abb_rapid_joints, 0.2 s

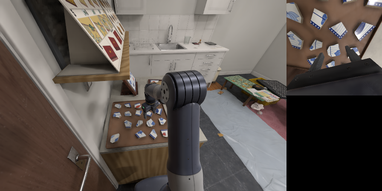R joints -6 35 85 0 59 -25, 521 51 906, 1 0 -100, 51 -86 0, 73. Torso joints 455. Base. Camera 26 146 1492, 77 -7 -63, -10 -100 0
MoveAbsJ [-6.2,35.3,84.9,0.1,59.5,-24.7], vmax, fine, tool0;
g_MoveTo 72.7;
Set_torso [455.0];
Set_base [0.0,0.0,0.0];

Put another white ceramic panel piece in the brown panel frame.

MoveAbsJ [-7.9,36.3,83.1,0.0,60.3,-25.9], vmax, fine, tool0;
Set_base [0.0,0.2,0.0];
